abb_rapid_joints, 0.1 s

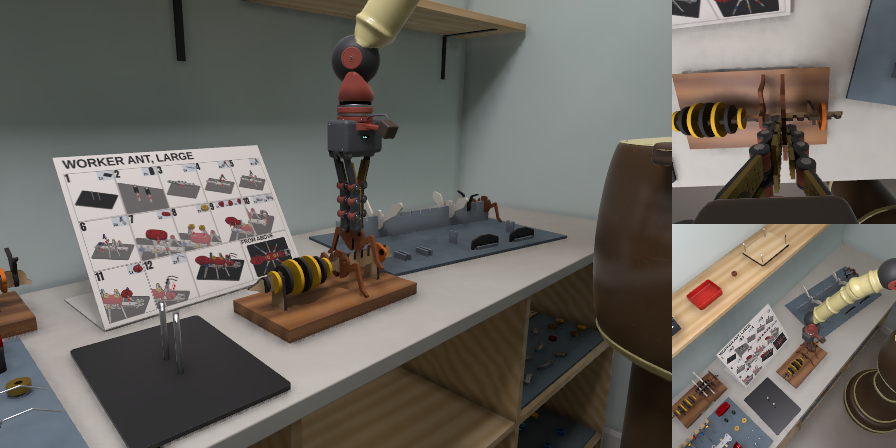R joints -56 26 39 80 0 34 36, 359 497 146, 0 0 -100, 35 -94 0, 5. Torso joints 352. Base. Camera -431 849 338, 90 -36 -23, -37 -93 0
MoveAbsJ [-56.5,25.9,39.0,80.2,0.1,34.4,35.9], vmax, fine, tool0;
g_MoveTo 5.1;
Set_torso [352.4];
Set_base [0.0,0.0,0.0];

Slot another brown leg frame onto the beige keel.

MoveAbsJ [-56.4,26.1,39.0,80.1,0.1,34.3,35.8], vmax, fine, tool0;
g_MoveTo 0.0;
Set_base [0.0,0.1,0.0];
